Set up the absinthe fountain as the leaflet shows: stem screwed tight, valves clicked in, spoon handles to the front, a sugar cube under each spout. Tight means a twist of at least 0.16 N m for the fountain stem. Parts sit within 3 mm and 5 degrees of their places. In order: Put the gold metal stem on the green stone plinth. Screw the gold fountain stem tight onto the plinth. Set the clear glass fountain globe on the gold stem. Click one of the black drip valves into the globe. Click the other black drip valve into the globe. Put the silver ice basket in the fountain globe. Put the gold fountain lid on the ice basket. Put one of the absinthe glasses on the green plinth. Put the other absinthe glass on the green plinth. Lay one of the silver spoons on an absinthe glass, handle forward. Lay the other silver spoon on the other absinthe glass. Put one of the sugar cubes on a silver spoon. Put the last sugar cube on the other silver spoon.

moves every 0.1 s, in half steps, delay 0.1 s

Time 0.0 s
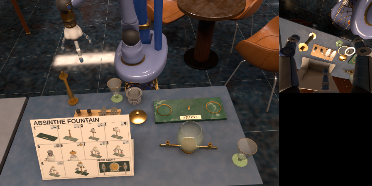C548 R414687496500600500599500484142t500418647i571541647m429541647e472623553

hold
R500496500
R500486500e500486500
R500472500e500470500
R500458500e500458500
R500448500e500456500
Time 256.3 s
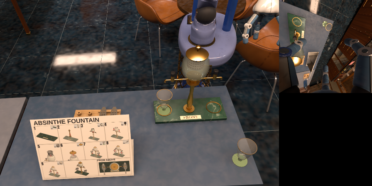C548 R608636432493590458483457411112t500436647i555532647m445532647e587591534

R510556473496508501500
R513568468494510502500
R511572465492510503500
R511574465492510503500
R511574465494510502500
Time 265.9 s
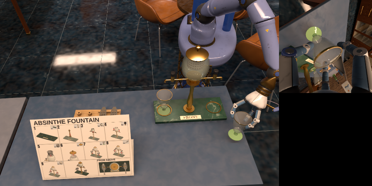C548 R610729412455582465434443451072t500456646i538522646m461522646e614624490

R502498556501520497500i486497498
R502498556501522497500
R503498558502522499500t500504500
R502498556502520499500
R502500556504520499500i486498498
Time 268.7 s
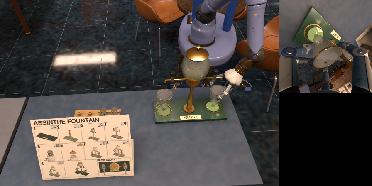C548 R593731456449585488417447481072t500458646i538522647m462523647e611609504

R502498499501500496500t500502500
R500498500501500496500
hold
R500500500
hold
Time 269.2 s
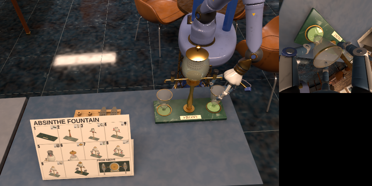C548 R593731455451587489415450481072t500458646i538522647m462523647e610608504

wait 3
R503498501
R503498503
hold
R501500502
R500502500
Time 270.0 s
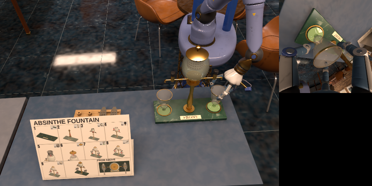C548 R594731456451587489415450481072t500458646i538522647m462523647e610608504

hold
R500500500
R501500502
R501502502
hold
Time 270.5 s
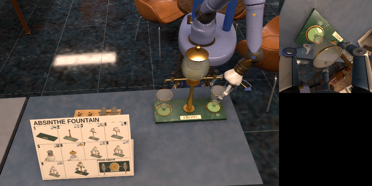C548 R594732456451587489415450481072t500458646i538522647m462523647e610608504

R500500500
R500500500
hold
R500500500
R500502500
hold
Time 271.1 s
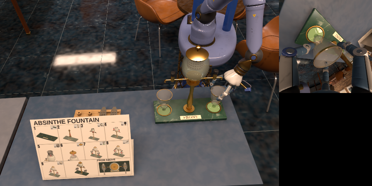C548 R594733456451587489415450481072t500458646i538523647m462523647e610609504

R500498500
Rm514496497
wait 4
R501500502t500501500i490498498m510498498
Rt500501500i497499500m503499500
Rt500499500i501500500m499500500
Rt500498500i501501500m499501500
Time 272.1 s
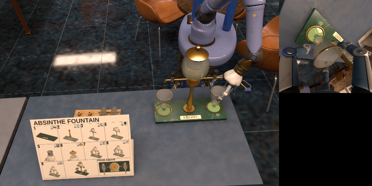C548 R594733456451587489415450481075t500457646i540523647m460524647e610609504

Rt500497500i501501500m499501500
Rt500497500i502501500m498501500
Rt500493500i505503500m495503500
Rt500488501i511506500m489506500
Rt500484501i514508500m486508500
Rt500482500i515508499m485508499
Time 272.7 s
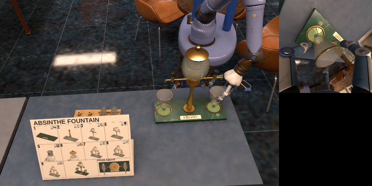C548 R594733456451587489415450481099t500444647i550529647m450530647e611609504

Rt500486500i511506500m489506500
Rm494503500
hold
hold
hold
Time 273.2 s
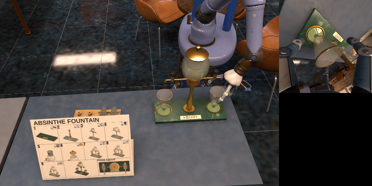C548 R594733456451587489415450481124t500430647i561535647m439535647e611609504

hold
R502498499
R504492501
R509486501
R514482504
R520476504
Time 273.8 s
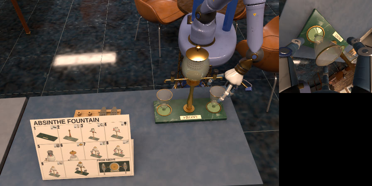C548 R595731456451587488415450481124t500430647i561535647m439535647e610607505

R524468503502502499500
R529464499501502497500
R530462490501502496500
R531460479502502493500
R528460465503506489500
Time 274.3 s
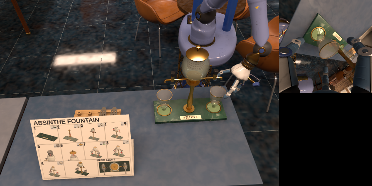C548 R602723456453588489414452482124t500430647i561535647m439535647e609605509

R527462453503508484500
R525462447505508484500
R520464447505506484500t500503500i498499500m502498500
R508464447503508482500t500509500i493496500m507496500
R496466449501510483500t500512500i491495500m510494500
